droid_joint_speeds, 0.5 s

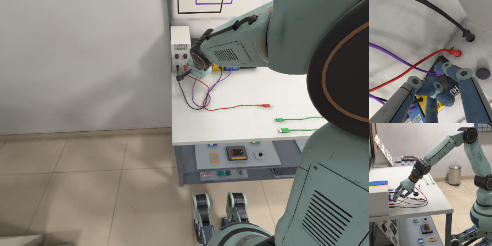R joints -15 11 100 -37 22 46, 609 115 36, 64 -1 -77, 77 -1 64, 22, tips 0 28 101, 13 8 147, -9 9 147. Torso joints 79. Base. Camera 73 205 451, 55 -4 -84, -7 -100 0

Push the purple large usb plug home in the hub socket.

[-0.02, -0.10, -0.15, 0.46, 0.38, -0.46, 0.78, 0.000, 0.000, 0.004, 0.000, 0.000, 0.000, 0.008, -0.025, -0.005, 0.000, 0.000, 0.000, 0.000]
